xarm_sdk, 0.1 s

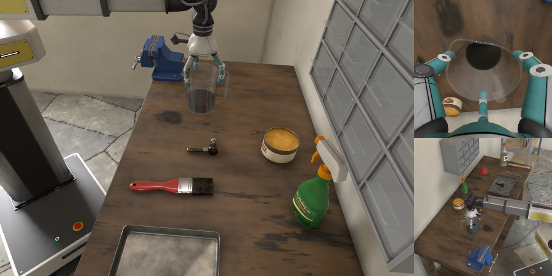R 468 583 127, 0 0 -100, -10 100 0, 110, tips 0 -62 147, 55 32 147, -54 32 147. Camera 1071 55 604, -53 50 -69, 66 75 4
arm.set_servo_cartesian([467.7, 582.8, 126.7, -179.9, 0.0, -174.5])
arm.set_gripper_position(656)
arm.move_thumb(0.0, -62.1, 146.9)
arm.move_index(55.0, 32.3, 146.9)
arm.move_middle(-54.2, 31.6, 147.0)

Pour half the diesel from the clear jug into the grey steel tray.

arm.set_servo_cartesian([468.0, 583.6, 138.0, -179.9, 0.1, -174.5])
arm.set_gripper_position(569)
arm.move_thumb(0.0, -35.7, 145.3)
arm.move_index(17.8, 10.0, 141.1)
arm.move_middle(-17.1, 9.6, 141.9)
